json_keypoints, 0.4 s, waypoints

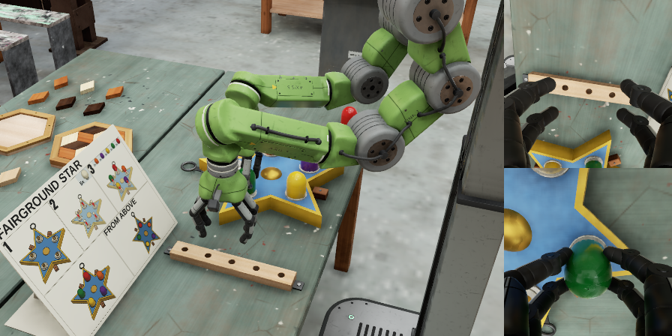R 444 74 88, 0 0 -100, 0 100 0, 31, tips 19 -23 145, 18 24 146, -18 23 146, -18 -24 146. L 381 370 175, 0 0 -100, 99 13 0, 69, tips 19 42 147, 18 -43 147, -18 -42 147, -18 43 146. Base. Camera 30 1187 941, 28 -77 -57, -94 -34 0
{"right": {"points": [444.7, 74.3, 208.4, 444.4, 48.8, 88.5, 444.4, 99.7, 88.4], "thumb": [18.8, -23.0, 145.3], "index": [18.4, 23.9, 145.7], "middle": [-18.4, 23.5, 145.8], "ring": [-18.4, -23.9, 145.8]}, "left": {"points": [380.8, 370.9, 295.2, 424.6, 376.1, 175.1, 336.6, 364.5, 175.2], "thumb": [18.8, 42.1, 146.7], "index": [18.4, -42.8, 146.6], "middle": [-18.4, -42.2, 146.6], "ring": [-18.4, 42.5, 146.4]}, "base": [0.0, 0.0, 0.000]}

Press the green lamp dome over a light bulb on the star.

{"right": {"points": [444.8, 74.9, 202.5, 444.7, 56.9, 82.5, 444.7, 93.0, 82.5], "thumb": [17.1, 1.1, 135.2], "index": [21.4, -14.1, 126.7], "middle": [-15.4, -14.6, 126.8], "ring": [-15.4, 13.1, 127.8]}, "left": {"points": [380.8, 370.8, 295.1, 424.6, 376.2, 175.0, 336.6, 364.6, 175.2], "thumb": [18.7, 42.2, 146.7], "middle": [-18.4, -43.0, 146.5], "ring": [-18.4, 42.6, 146.3]}}
